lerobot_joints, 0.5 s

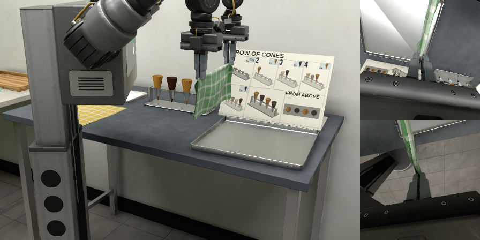R joints 130 18 -98 135 -65 30 148, 346 -107 1129, 0 0 -100, 89 -46 0, 3. L joints 128 16 -109 112 -68 31 69, 455 109 1130, -1 0 -100, -89 45 0, 7. Torso joints 755. Base. Camera 277 -1214 1369, 1 95 -32, 100 -1 0
{"right_j1.pos": 130.1, "right_j2.pos": 17.7, "right_j3.pos": -98.0, "right_j4.pos": 134.9, "right_j5.pos": -64.8, "right_j6.pos": 29.9, "right_j7.pos": 148.2, "right_grip.pos": 3, "left_j1.pos": 128.0, "left_j2.pos": 15.9, "left_j3.pos": -108.9, "left_j4.pos": 112.2, "left_j5.pos": -68.5, "left_j6.pos": 31.1, "left_j7.pos": 69.3, "left_grip.pos": 7, "t1.pos": 755.5, "forward.pos": 0.0, "left.pos": 0.0, "turn_left.pos": 0.0}

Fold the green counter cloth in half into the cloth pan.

{"right_j1.pos": 130.1, "right_j2.pos": 17.9, "right_j3.pos": -98.0, "right_j4.pos": 135.0, "right_j5.pos": -64.8, "right_j6.pos": 29.9, "right_j7.pos": 148.3, "right_grip.pos": 2, "left_j1.pos": 128.0, "left_j2.pos": 15.8, "left_j3.pos": -108.8, "left_j4.pos": 112.2, "left_j5.pos": -68.5, "left_j6.pos": 31.1, "left_j7.pos": 69.3, "left_grip.pos": 7, "t1.pos": 755.5, "forward.pos": 0.0, "left.pos": 0.0, "turn_left.pos": 0.0}
